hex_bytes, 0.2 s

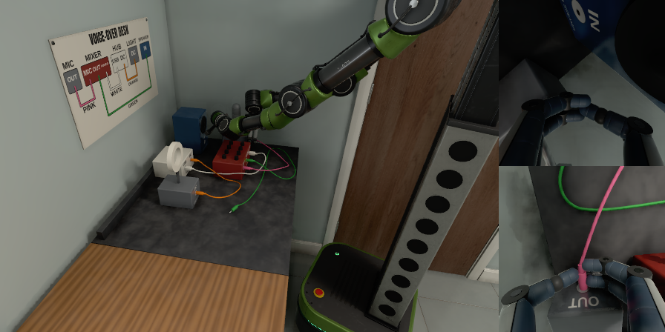R 36 653 1231, -2 100 0, -18 0 -98, 5, tips 0 -12 128, 12 8 131, -12 11 130. L -120 593 1258, -6 60 80, -63 -64 43, 0, tips 0 5 129, 12 2 128, -12 -2 130. Base. Camera 688, 1 54 84, 100 -2 0

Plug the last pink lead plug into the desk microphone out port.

7E57FE800800800800FFF800800800800800800800800800800800800800800800FFF8008008008007F1806800800800800800800
